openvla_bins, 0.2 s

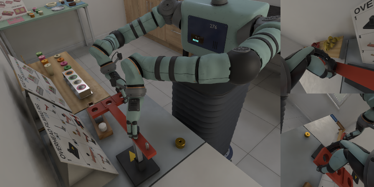R -75 12 822, 9 76 64, 54 50 -67, 51, tips 13 8 104, 20 71 105, 6 71 105. L -19 118 646, 9 76 65, 5 -65 76, 35, tips 12 -15 105, 20 -63 106, 6 -62 106. Base. Camera 761, -9 -76 -64

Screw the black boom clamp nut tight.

128 128 128 128 128 128 113 128 128 128 128 128 128 128 128 128 128 128 128 127 123 123 37 129 110 124 127 138 126 127 137 126 128 128 128
